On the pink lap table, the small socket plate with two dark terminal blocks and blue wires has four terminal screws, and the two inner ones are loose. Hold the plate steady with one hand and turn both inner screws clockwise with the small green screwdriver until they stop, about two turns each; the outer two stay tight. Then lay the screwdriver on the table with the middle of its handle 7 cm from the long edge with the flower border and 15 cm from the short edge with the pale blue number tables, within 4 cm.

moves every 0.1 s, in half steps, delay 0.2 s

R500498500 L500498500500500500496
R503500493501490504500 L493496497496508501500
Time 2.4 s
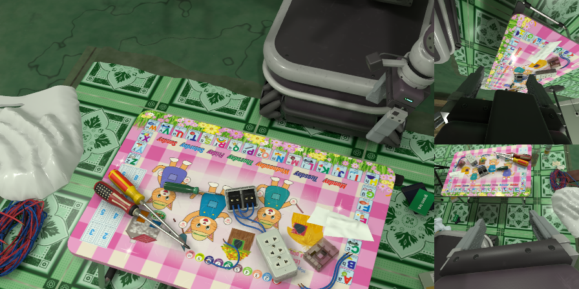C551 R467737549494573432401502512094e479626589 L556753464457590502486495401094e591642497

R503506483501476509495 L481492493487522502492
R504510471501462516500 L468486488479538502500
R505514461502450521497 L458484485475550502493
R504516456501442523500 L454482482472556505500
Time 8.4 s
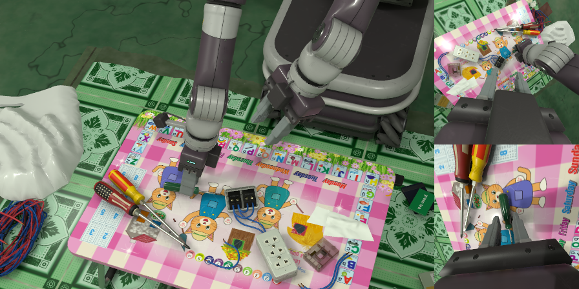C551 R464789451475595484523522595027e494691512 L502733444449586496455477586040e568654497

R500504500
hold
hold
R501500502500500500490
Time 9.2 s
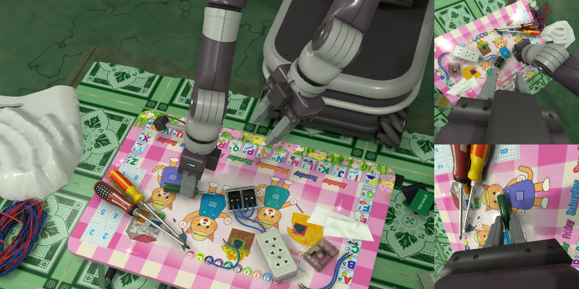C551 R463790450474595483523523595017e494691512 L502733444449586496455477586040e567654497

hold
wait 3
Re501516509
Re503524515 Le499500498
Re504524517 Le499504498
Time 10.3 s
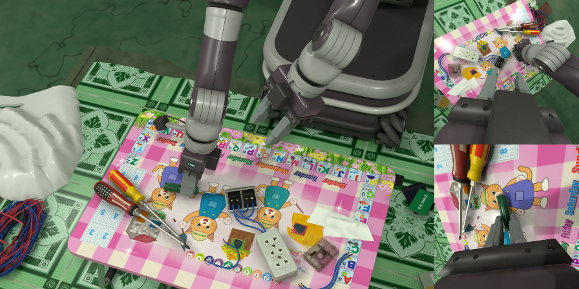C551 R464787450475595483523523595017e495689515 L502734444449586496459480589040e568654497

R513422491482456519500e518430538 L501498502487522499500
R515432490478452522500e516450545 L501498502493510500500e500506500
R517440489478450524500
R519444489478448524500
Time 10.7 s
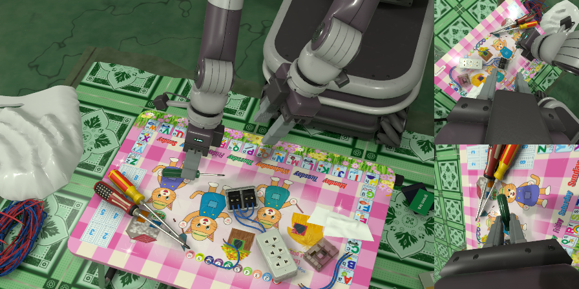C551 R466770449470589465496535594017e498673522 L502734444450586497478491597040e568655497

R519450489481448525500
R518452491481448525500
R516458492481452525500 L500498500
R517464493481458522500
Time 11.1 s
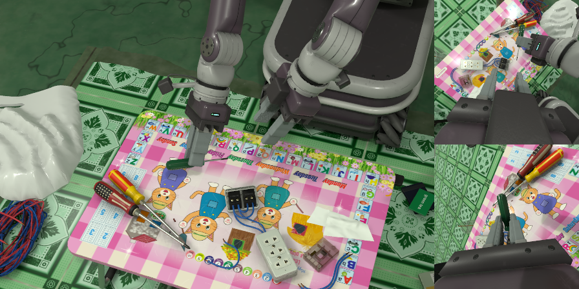C551 R470757446473574438449544574017e501671534 L503733444450586496478491597040e568655498

R517470493483462521500e501520538
R514472493483462521500e495500518 Le500504500
R512472492483464521500e489490505 Le500506500
R514476496484462523500
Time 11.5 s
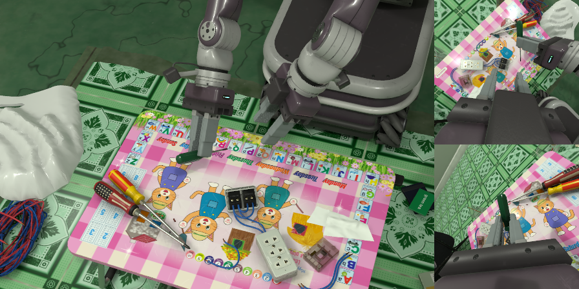C551 R473752445482563425426541553017e502674543 L502734444450586496478491597040e568655498

R521478496481456525500
R523478494477452527500
R523482494476450528500
R524488496476450528500
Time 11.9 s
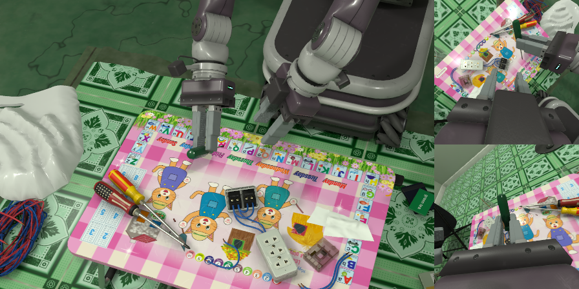C551 R477747444496550414408531522017e499675544 L502733444450586496478491597040e568655498

R525494498474450529500
R525498498473452528500
R526502499473452525500
R526506499472450523500
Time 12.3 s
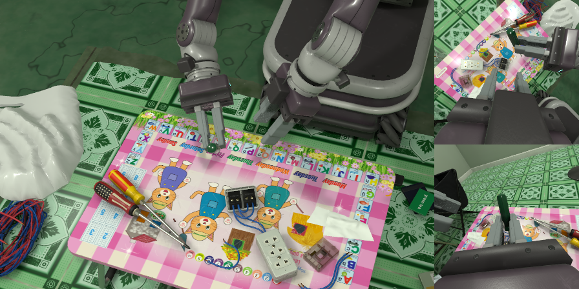C551 R482745443519536409402509483017e494681543 L502733444450586496478492597040e568655498

R526512502471450524500
R526516502470450523500e453536452 Le499504498
R526518502468452521500e454540446 Le498498497
R522518504471456517500e466552460 Le498496497
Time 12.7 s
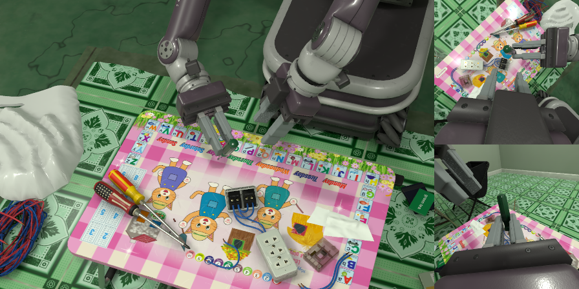C551 R488747442550522416418481446017e486690537 L502733444450586496478492597040e568655498

R518516505477464513500
R512510504486478507500e485536481 Le499500498
R507504503491488504500e491514487 Le499498498
R504500502
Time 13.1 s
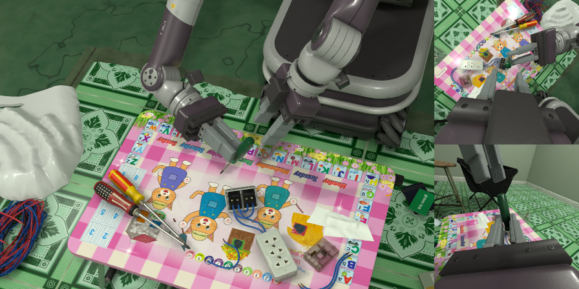C551 R492751443568515428436464432017e481700530 L502734444450586496478492597040e568654498

hold
hold
L494508502501502502500
L486518504
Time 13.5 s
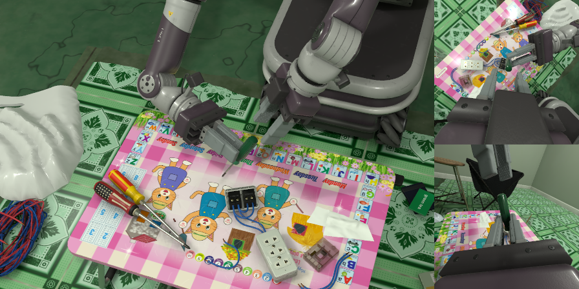C551 R492751443570513430439461431017e480700529 L502733444450586496478492597040e568654497

L481528503501500502500
L475532502502500503496
L475536502
L477534501501500502497
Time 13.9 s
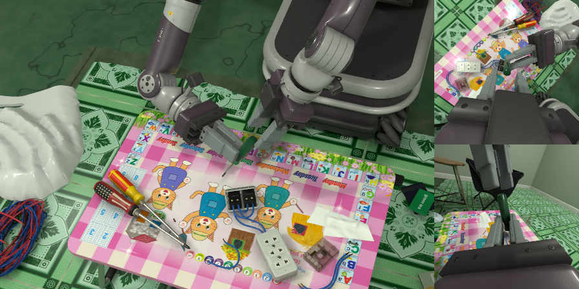C551 R492751443570514430439461431017e480700529 L498739444448586498479490597037e565660496

L483528499
L487520499498500501500
hold
L498500501
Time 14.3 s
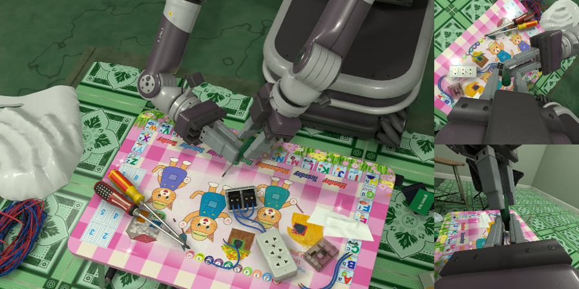C551 R492751443570514430439461431017e480700529 L494746444448586498479489597034e562667495

hold
L503498501500500500466
hold
hold
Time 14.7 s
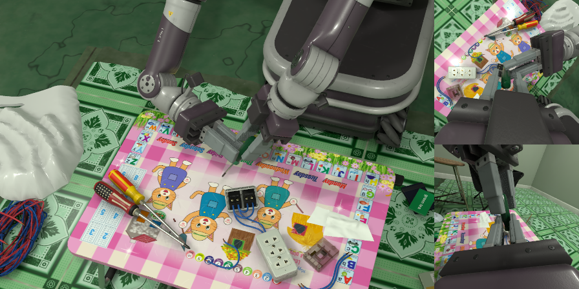C551 R492751443570513430439461431017e480700529 L494746444448585498479489597033e562667495

hold
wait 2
R502498499500500500525
hold
hold
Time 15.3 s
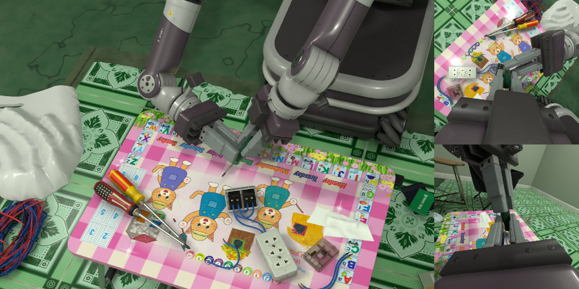C551 R492751443570514430439461431017e480700529 L494746444448585498479489597018e562667495

hold
R489494512
R471490532
R467486537506510498518
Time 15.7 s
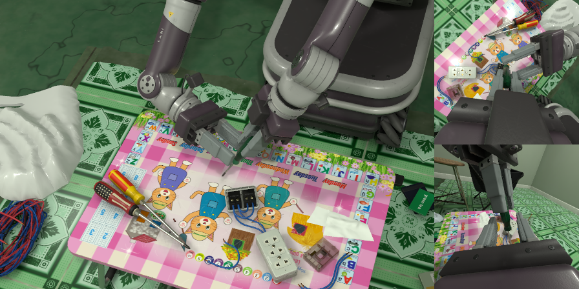C551 R492751443570514430439461431042e480700530 L494746444448585498479489597018e562667495

R480484523517528496500
R495490511527540494518 L516498502498504497500
R507508503534544494500 L544502504495512489500
R510532501539544493515 L572506507492524481500
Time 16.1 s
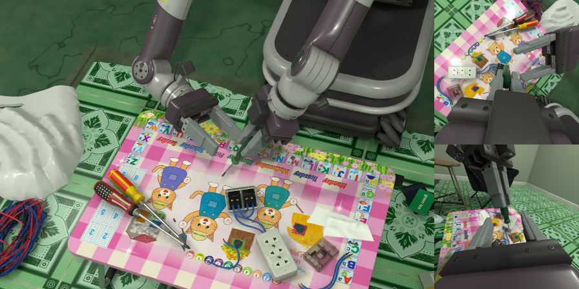C551 R486749449560518422429468438073e481688535 L494746444448586498479489597018e562667495

R511556502543542495500 L594508514489534473500
R509580503545540496500 L594508519486538468500
R511598505547538498500 L576504526485542464500
R509598506542532498500 L542500534485542464500
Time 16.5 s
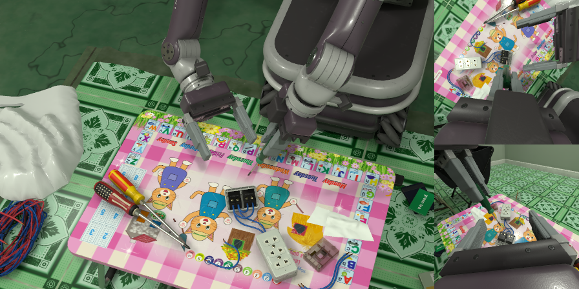C551 R488758449535540415410488458092e489681535 L510748446461592500498499600018e567660495

R506578506533526499500 L509496542485542464500
R503552505522518500500 L489494541488538467500
R501526502511508502500 L479494533491530475500
R502508499 L481494522494520484500
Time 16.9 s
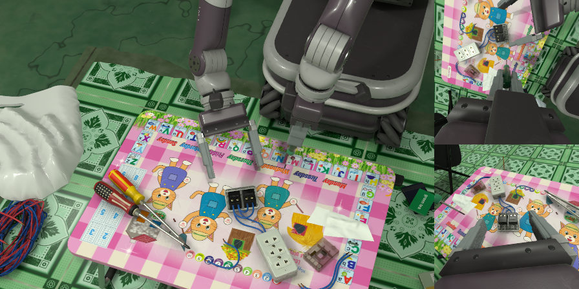C551 R490777450518562424403500477092e494685531 L517748453485599498529507596018e562656501

L489496512497510492500
R501498502500500500500 L496496505
hold
L501498502500500500500
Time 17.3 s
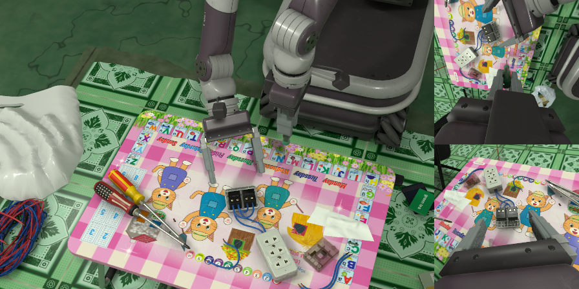C551 R490779450516564425402500479092e495685531 L514748457495600495541507591018e558656503

hold
hold
R506520484
R510542472500498500496
R509542477
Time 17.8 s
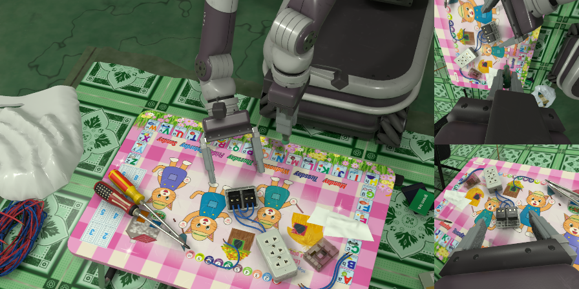C551 R490780449516564425402500479092e495687530 L514748457495600495541506591018e558656503

R504528488
R501512494
hold
R500498500
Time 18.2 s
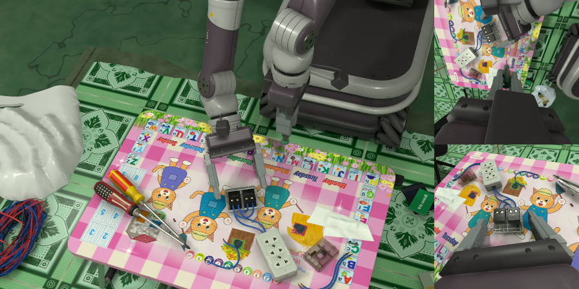C551 R491788445517564426403500478088e495695527 L514748457495600495541506591018e558656503

R501498502500500500467
hold
hold
R500498500
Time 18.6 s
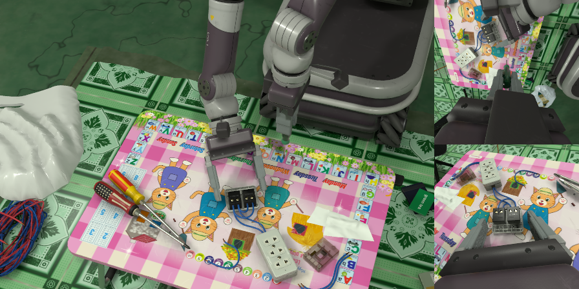C551 R491788445517564425403500478068e495695527 L514748457495600495541506591018e558656503

hold
hold
R505498504
R509498506
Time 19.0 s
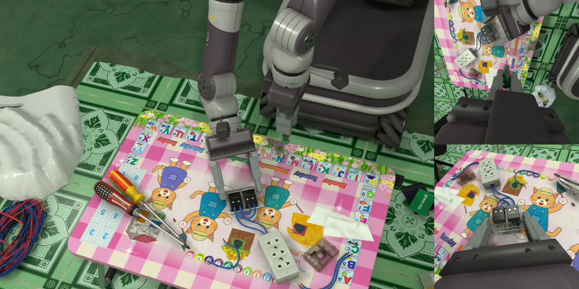C551 R491788445517564425403500478067e495695527 L514748457495600495541506591018e558656503

R515498512500498500500
R521498517500496500500
R527498523500496500500
R531498525500496500500
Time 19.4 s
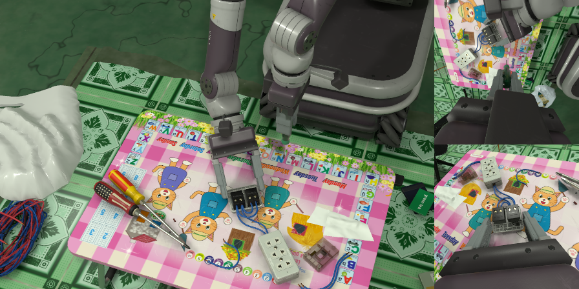C551 R494788447518564426403500477067e497694528 L514748457495600495541506591018e558656503

R534498525500494500500
R534498525500494500500
R532498527500496500500
R532498527500496500500
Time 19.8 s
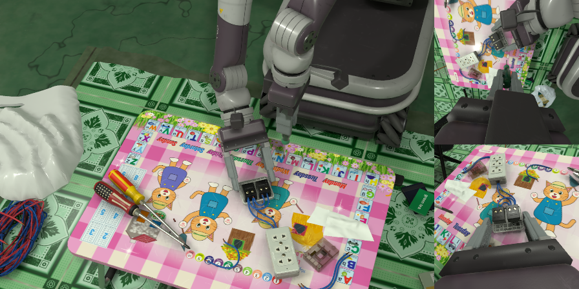C551 R500788452520565426404500474067e500692531 L514748457495600495541506591018e558656503

R530498523500494500500
R525498519
R516498513
R511498509499498498500
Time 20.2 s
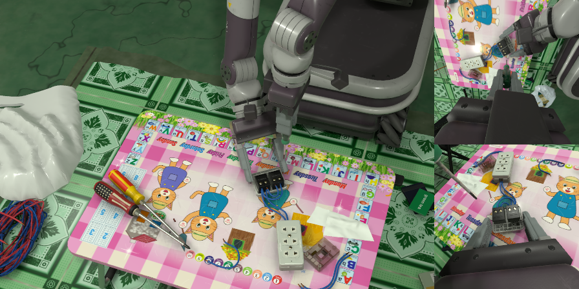C551 R507788457522565427404500471067e503691533 L514748457495600495541506591018e558656503

hold
hold
hold
hold
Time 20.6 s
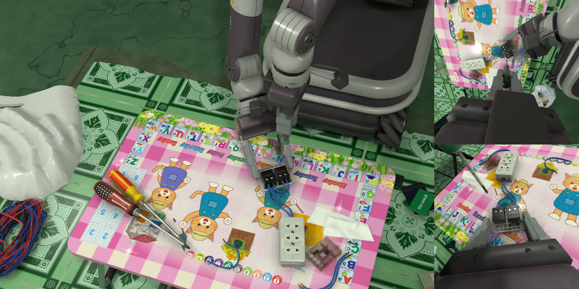C551 R509788459523564427405500470067e503690534 L514748457495600495541506591018e558656503

L498508501
L496522501
L496534501
L496536501
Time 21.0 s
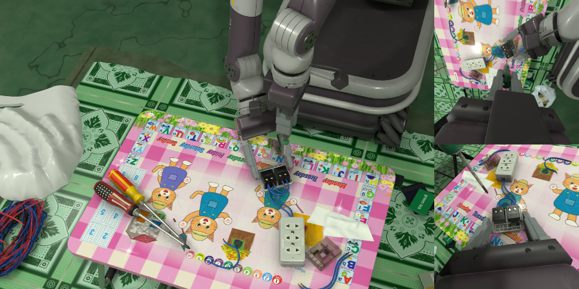C551 R509788459523564427405500470067e503690534 L513750457495600495541506591018e558658503

L497532499
L497524499
L497512499
hold
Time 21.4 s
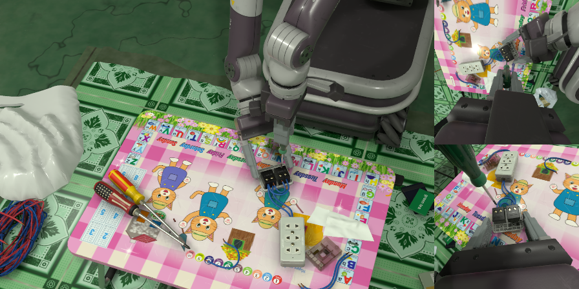C551 R509788459523564427405500470067e503690534 L513757457495600495541506591018e556663502

L500498500
hold
hold
hold
L501498502501454502500
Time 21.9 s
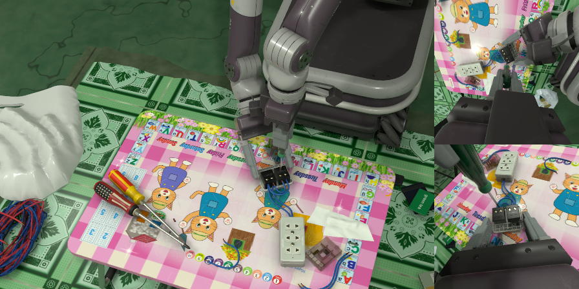C551 R509788459523564427405500470067e503690534 L512758457495600495541506591018e556664502

L501498502503408505500
L501500502504392507500
L503500501506392506500
L501500502505390504500
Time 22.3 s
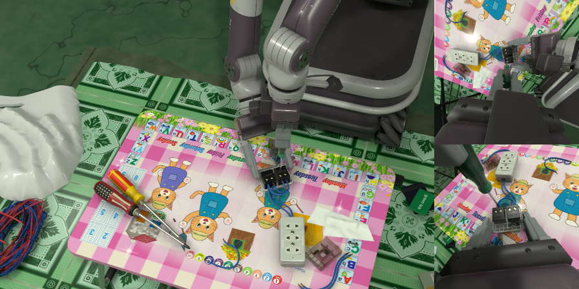C551 R509788459523564427405500470067e503690534 L512758457495600495488505599018e556664502

L500498500503390505500
L500500500504392507500
L501500502504392507500
L501500502504392507500
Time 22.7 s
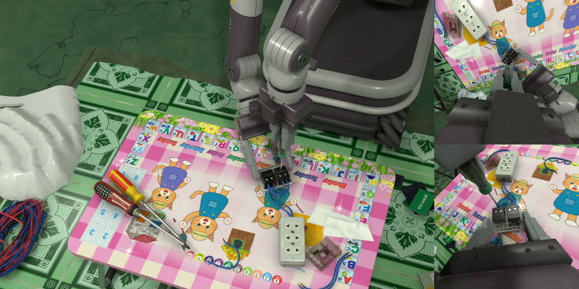C551 R509788459523564427405500470067e503690534 L512758457495600495419499559018e556664502

L501498502504392507500
L501498502506392506500
L500498500506392506500
L500500500503392505500
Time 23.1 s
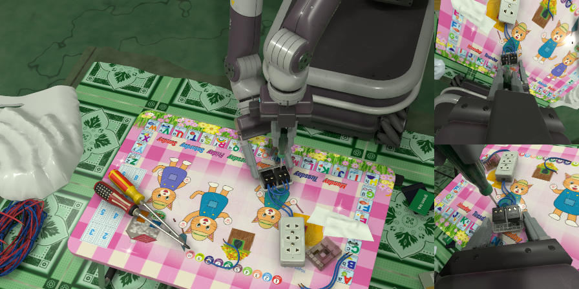C551 R509788459523564427405500470067e503690534 L512759457495600495402494482018e556664502

L500500500503392505500
L501500502504392507500
L502500499504390507500
L500498500503392505500
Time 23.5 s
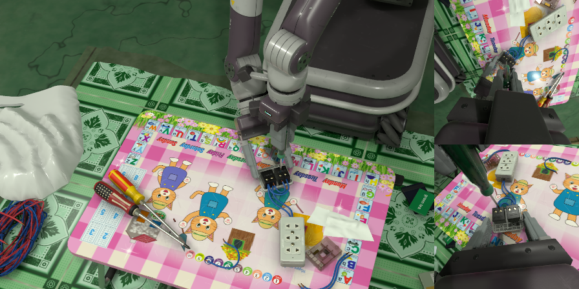C551 R509788459523564427405500470067e503690534 L512759457495600495446493416018e556664501

L501498502503392505500
L501500502503392505500
L502500499504398507500
L500498500502434503500
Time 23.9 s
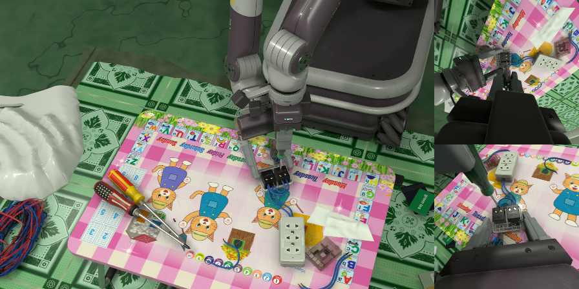C551 R509788459523564427405500470067e503690534 L512759457495600495525496403018e555664501

L501498502501472502500
hold
L500498500500498500500
hold
